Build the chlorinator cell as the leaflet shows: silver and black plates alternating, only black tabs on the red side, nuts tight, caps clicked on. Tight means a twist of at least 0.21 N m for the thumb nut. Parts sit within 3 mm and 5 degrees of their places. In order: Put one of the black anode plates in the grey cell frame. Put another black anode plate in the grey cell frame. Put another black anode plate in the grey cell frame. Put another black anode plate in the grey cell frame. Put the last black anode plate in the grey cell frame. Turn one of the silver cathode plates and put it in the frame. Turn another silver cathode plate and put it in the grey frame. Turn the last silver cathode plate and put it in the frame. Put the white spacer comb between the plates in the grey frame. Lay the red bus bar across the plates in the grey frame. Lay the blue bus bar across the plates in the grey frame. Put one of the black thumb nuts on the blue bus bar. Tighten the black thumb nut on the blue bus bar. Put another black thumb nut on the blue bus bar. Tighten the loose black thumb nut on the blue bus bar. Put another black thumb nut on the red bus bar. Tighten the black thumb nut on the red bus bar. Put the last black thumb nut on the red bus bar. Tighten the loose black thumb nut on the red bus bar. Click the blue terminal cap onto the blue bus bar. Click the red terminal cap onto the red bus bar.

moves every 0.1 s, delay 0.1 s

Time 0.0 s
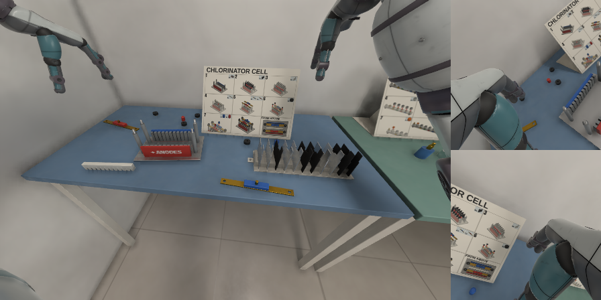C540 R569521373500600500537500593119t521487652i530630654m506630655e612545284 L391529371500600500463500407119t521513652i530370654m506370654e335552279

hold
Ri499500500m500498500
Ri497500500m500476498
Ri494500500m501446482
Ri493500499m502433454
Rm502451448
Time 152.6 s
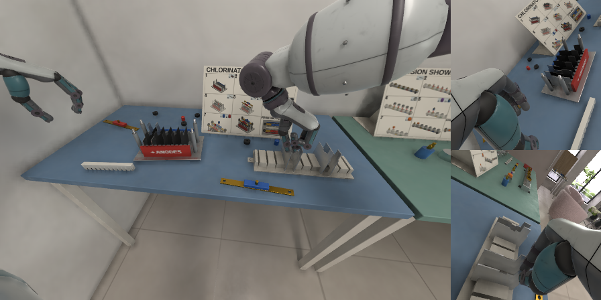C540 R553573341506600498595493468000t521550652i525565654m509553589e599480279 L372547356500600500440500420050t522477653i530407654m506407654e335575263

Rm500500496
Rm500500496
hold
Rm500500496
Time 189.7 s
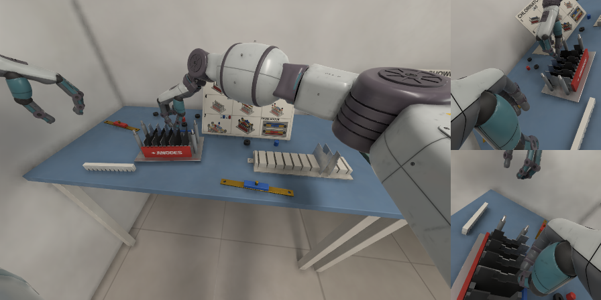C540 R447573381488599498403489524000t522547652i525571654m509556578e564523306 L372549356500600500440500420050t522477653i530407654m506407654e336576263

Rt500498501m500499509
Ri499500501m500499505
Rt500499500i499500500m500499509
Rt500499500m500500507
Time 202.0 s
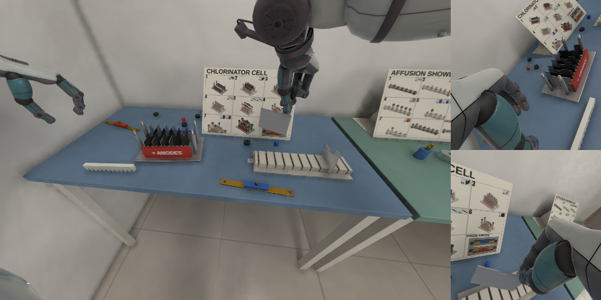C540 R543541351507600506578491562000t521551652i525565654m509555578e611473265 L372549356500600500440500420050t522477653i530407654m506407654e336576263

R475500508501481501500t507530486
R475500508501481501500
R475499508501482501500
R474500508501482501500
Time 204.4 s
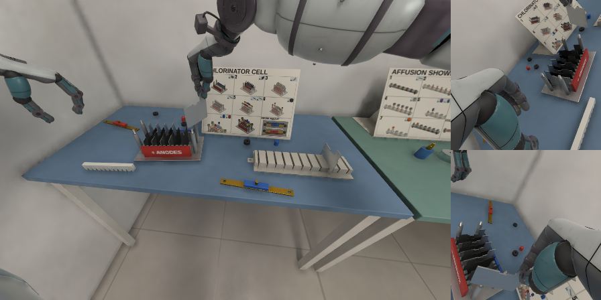C540 R479539373490599506435489575000t521551652i525565654m509555578e598503289 L372549356500600500440500420050t522477653i530407654m506407654e336576263

R474501509500481501500e474515516
R474498510500481501500 Le499502502
R474497509500482501500e469512516
R475503509499482501500 Le498505503
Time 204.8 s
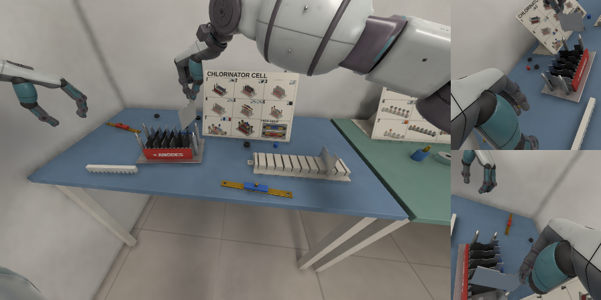C540 R468541377487599503417488554000t521551652i525565654m509555578e587511297 L372551357500600500440500420050t522477653i530407654m506407654e336577263

R474498511500482501500
R474500508500482501500e460509514
R481511504500486500500e471504509
R490515503500492500500e487496503
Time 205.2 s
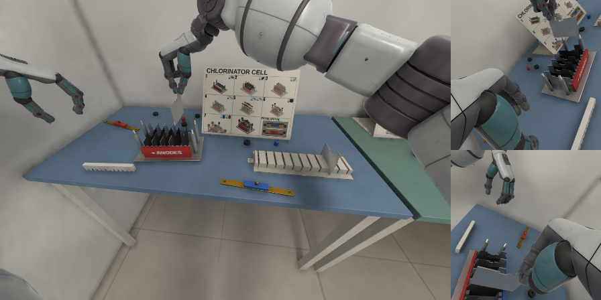C540 R457539380486599499406487531000t521551652i525565654m509555578e572514303 L372548356500600500440500420050t522477653i530407654m506407654e336575263

R498516502e499495499
R501514500e503497499
R501508499e504494498 Le501498499
R501511499
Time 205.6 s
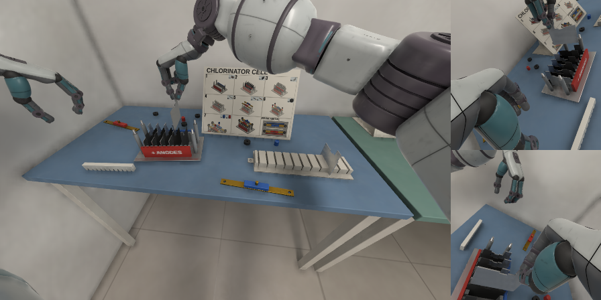C540 R454543381486599498404487524000t521551652i525565654m509555578e569512303 L372548356500600500440500420050t522477653i530407654m506407654e335575263

R499502501t508530487e501494499
Le500501499
Re500498500
Le500496498
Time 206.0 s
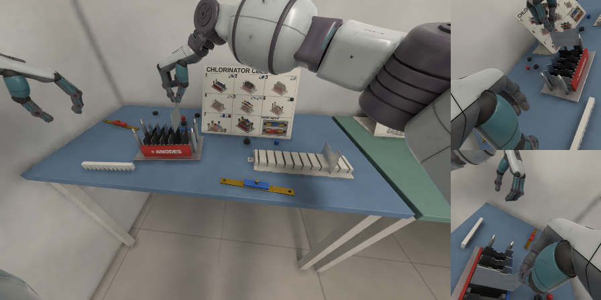C540 R455547381486599498404487524000t521551652i525565654m509555578e569510303 L372548356500600500440500420050t522477653i530407654m506407654e336575263

Re500506501
hold
hold
hold
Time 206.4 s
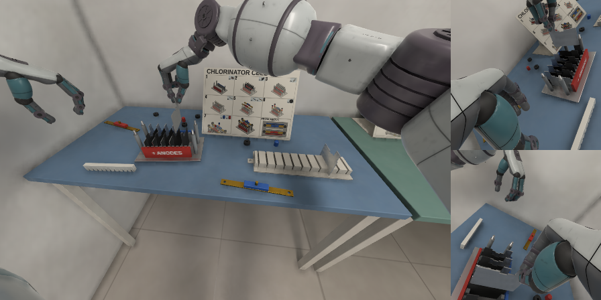C540 R455547381486599498404487524000t521551652i525566654m509555578e569512303 L372549356500600500440500420050t522477653i530407654m506407654e336576263

hold
hold
R500501500
R499504500
R499508500500500499500
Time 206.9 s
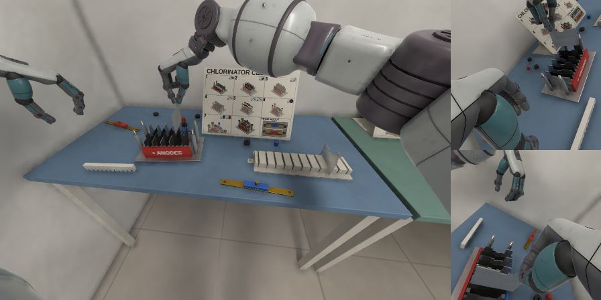C540 R455547381486599498404487524000t521551652i525566654m509555578e569512303 L372549356500600500440500420050t522477653i530407654m506407654e336576263

R499509500
R499509500
R499510500
R500510500
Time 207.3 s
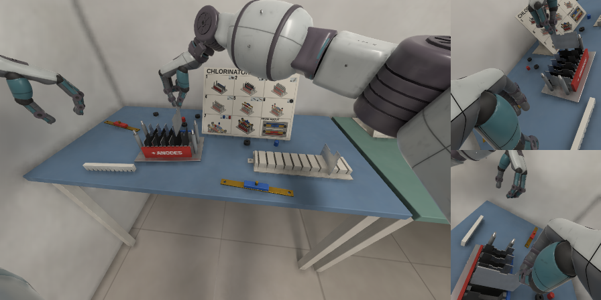C540 R454551381487599498404488524000t521551652i525566654m509555578e569514304 L372549356500600500440500420050t522477653i530407654m506407654e336576263

R500509500
R500509500
R500511500
R501511500e501503500
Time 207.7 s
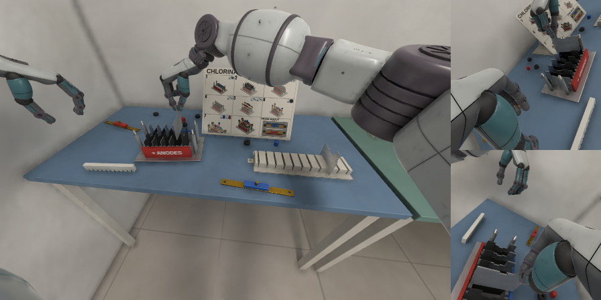C540 R454555381487599498404488524000t521551652i525566654m509555578e570516304 L372549356500600500440500420050t522477653i530407654m506407654e336576263

R501510500 Le500500500
R501506500
R501508500
R500501501
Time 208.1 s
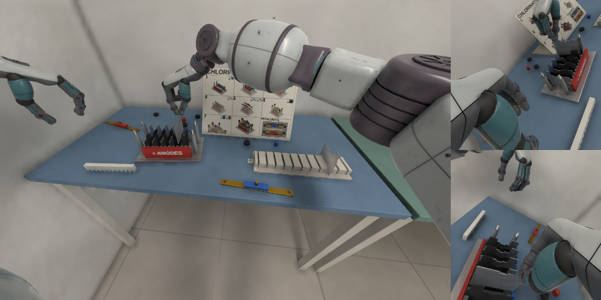C540 R454560381487599498404488524000t521551652i525566654m509555578e570519304 L372549356500600500440500420050t522477653i530407654m506407654e336576263

hold
hold
Rt509530486
hold
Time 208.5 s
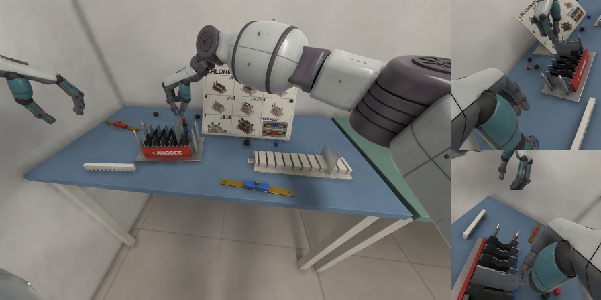C540 R454560381487599498404488524000t521551652i525566654m509555578e570519304 L372549356500600500440500420050t522477653i530407654m506407654e336576263

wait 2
R500500500
R499502500e499497500
R499503500
R499503500
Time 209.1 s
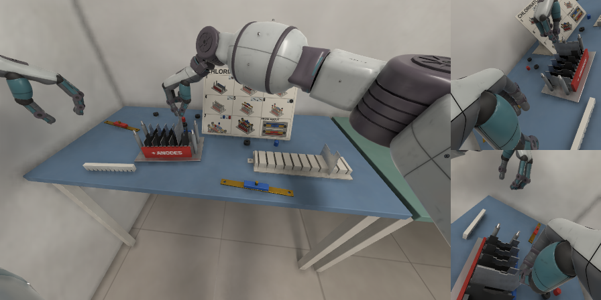C540 R454561381487599498404488524000t521551652i525566654m509555578e570519304 L372549356500600500440500420050t522477653i530407654m506407654e336576263

R500503500
R500503500
R500503500
R500504500
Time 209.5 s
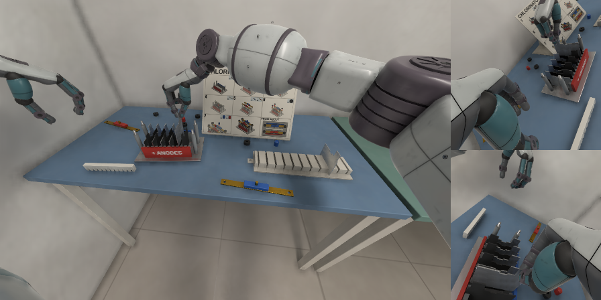C540 R454562381487599498404488524000t521551652i525566654m509555578e570519304 L372549356500600500440500420050t522477653i530407654m506407654e336576263

R500505501
R500506501
R500506500
R500506499
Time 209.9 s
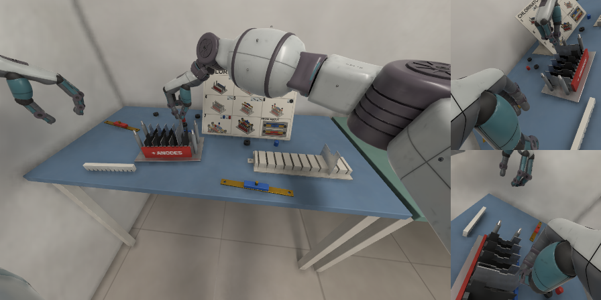C540 R454564382487599498404488524000t521551652i525566654m509555578e570520304 L372549356500600500440500420050t522477653i530407654m506407654e336576263

R500505499
R500505500
R500504500
R500505500
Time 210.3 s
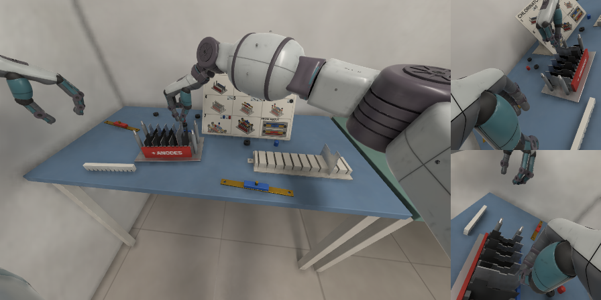C540 R454566381487599498404488524000t521551652i525566654m509555578e570522304 L372549356500600500440500420050t522477653i530407654m506407654e336576263

R500505500
R500506500
R500505500
R500505500
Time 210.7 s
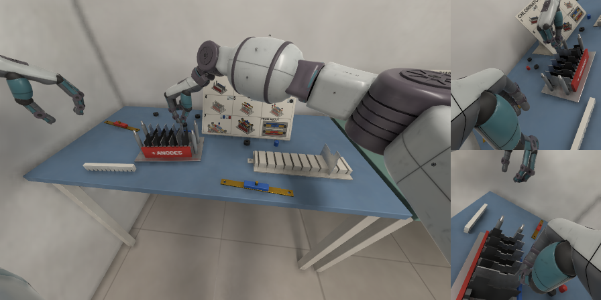C540 R454569381487599498404488524000t521551652i525566654m509555578e571523304 L372549356500600500440500420050t522477653i530407654m506407654e336576263

R500505500
R500506500e499500500
R500505500
R500504500
